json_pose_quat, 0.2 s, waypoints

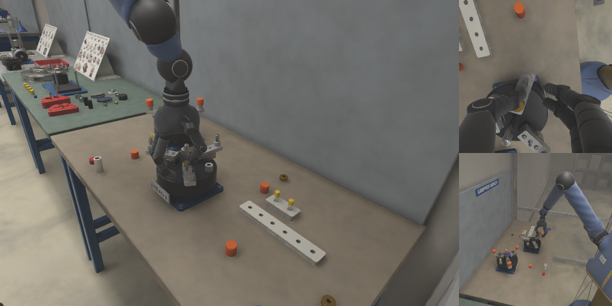R 426 -647 142, 1 0 -100, -73 68 0, 31, tips 0 -28 177, 15 25 178, -15 25 178. Base. Camera -134 -968 540, 83 27 -48, 34 -94 5
{"arm": {"position": [0.426, -0.647, 0.142], "rotation": [0.003, -0.399, 0.917, -0.001], "gripper": 0.031, "thumb": [0.000, -0.028, 0.177], "index": [0.015, 0.025, 0.178], "middle": [-0.015, 0.025, 0.178]}, "base": [0.000, 0.000, 0.000]}

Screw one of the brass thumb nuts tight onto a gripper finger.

{"arm": {"position": [0.442, -0.621, 0.142], "rotation": [0.000, -0.401, 0.916, 0.000], "gripper": 0.029, "thumb": [0.000, -0.027, 0.176]}, "base": [0.000, 0.000, 0.001]}
